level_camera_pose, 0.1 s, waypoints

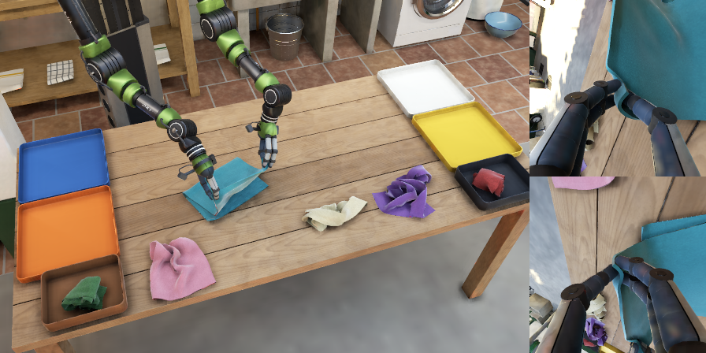R -170 1245 1044, 27 93 -26, -50 37 79, 0, tips 0 -7 147, 12 5 147, -12 5 148. L 1 1244 1187, -3 64 -77, -46 68 58, 0, tips 0 8 147, 12 -4 148, -12 -6 148. Base. Camera 1393, 0 74 67, 100 0 0
R457811511527593474450537579000t500500500i500500500m500500500 L500811547497564423454568558000t500500500i500500500m500500500 B500500500

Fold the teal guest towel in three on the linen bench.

R458810509t500512495i500491496m500491496 L502810544497563423455568558000t500488495i500510496m500509496
